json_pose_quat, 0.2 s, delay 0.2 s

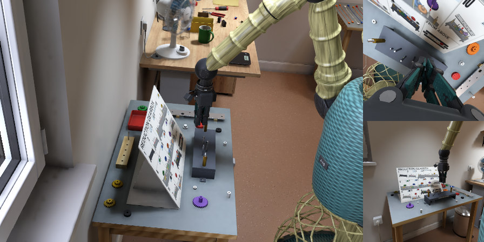R 580 -321 163, 0 0 -100, 2 -100 0, 5. Camera 1021 1069 1123, -21 -81 -55, -98 21 7
{"arm": {"position": [0.580, -0.321, 0.163], "rotation": [0.001, -1.000, -0.008, 0.001], "gripper": 0.005}}

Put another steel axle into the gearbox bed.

{"arm": {"position": [0.562, -0.318, 0.129], "rotation": [0.002, -1.000, 0.027, 0.001], "gripper": 0.000}}
